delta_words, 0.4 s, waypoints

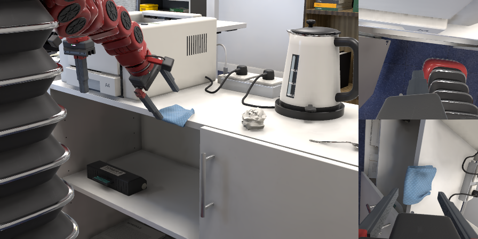R -34 334 1241, 39 76 52, 46 -65 61, 79. L -269 332 1378, 5 100 8, 86 0 -51, 0. Camera 1180, 0 29 96, 100 0 0

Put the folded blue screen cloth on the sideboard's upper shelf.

R left 4 down 18 near 2 tipaway 8 tipright 6 open 1 L right 1 away 1 tipaway 0
